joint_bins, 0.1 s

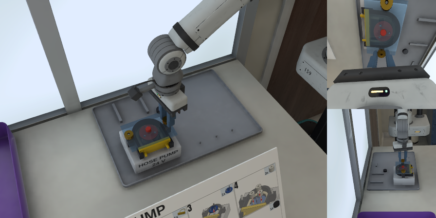R joints 2 46 81 0 53 -12, 690 -24 109, 0 0 -100, 17 -98 0, 23. Torso joints 480. Camera 926 492 794, -26 -60 -75, -91 41 -1

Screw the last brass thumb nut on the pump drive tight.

128 128 127 127 129 170 34 128
